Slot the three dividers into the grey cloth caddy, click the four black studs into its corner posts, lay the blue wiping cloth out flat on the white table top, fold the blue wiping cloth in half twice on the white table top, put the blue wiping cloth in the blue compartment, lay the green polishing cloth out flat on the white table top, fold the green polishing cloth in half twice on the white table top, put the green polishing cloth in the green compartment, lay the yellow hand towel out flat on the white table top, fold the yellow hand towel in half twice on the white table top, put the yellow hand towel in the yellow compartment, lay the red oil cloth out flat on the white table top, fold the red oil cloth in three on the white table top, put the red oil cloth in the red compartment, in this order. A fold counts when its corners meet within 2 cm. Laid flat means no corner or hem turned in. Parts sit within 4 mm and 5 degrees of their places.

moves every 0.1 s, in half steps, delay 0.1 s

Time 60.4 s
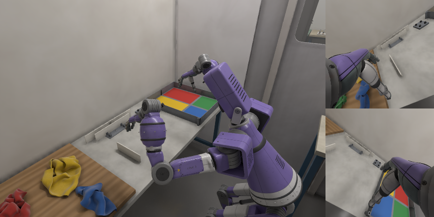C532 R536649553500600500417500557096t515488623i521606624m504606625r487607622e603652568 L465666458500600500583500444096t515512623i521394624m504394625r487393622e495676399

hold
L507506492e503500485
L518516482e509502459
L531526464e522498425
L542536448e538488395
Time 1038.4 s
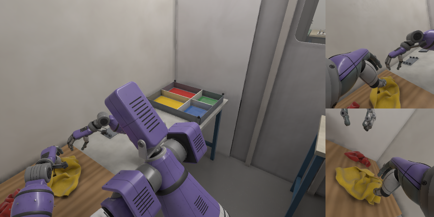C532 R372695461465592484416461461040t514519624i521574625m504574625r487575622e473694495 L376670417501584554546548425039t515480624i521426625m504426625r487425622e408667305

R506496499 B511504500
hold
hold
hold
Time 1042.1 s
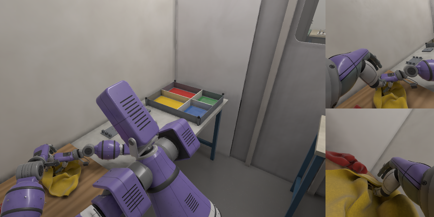C532 R339720442434570473435429474040t514519624i521574625m504574625r487575622e458712475 L369670419501584554546548425039t515480624i521426625m504426625r487425622e401667307

R490498490
R490496492e489488498
R489494496
R491490498e491484506
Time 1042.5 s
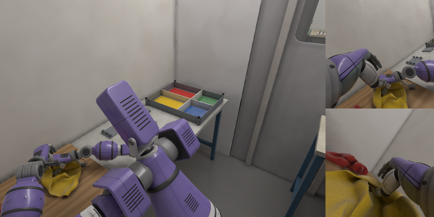C532 R337720440434570473435429474040t514519624i521574625m504574625r487575622e456710473 L369670419501584554546548425039t515480624i521426625m504426625r487425622e401667307

R495488497
R498486500
R498486498
R498488500
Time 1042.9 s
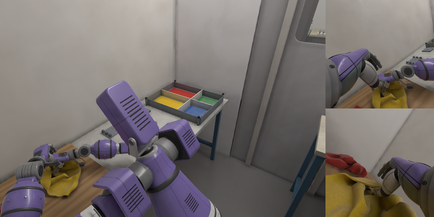C532 R336717439434570473435429474040t514519624i521574625m504574625r487575622e455707474 L369670419501584554546548425039t515480624i521426625m504426625r487425622e401667307

R498492500
R498496500
hold
hold
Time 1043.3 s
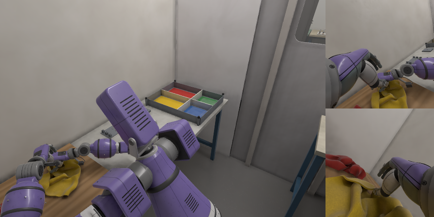C532 R335715439434570473435429474040t514519624i521574625m504574625r487575622e454707474 L369670419501584554546548425039t515480624i521426625m504426625r487425622e401667307

hold
hold
R503502497503500495500
R505504495504500491500
R505504493507500484500e493484504
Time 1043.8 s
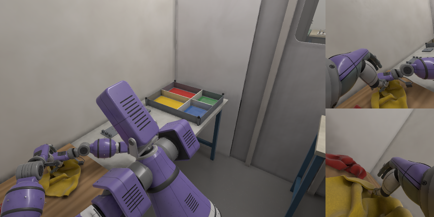C532 R336716439436572474433430473040t514519624i521574625m504574625r487575622e454706474 L369670419501584554546548425039t515480624i521426625m504426625r487425622e401667307

R504506489508500480500e487474505
R502508489508500482500
R500510490507500484500e488478501
R500510490
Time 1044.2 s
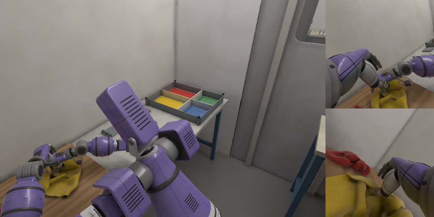C532 R337718437446581478425441469040t514519624i521574625m504574625r487575622e452702475 L369670419501584554546548425039t515480624i521426625m504426625r487425622e401667307

R500508492e497490503
R498510492
R494508493e496490499
R494508491
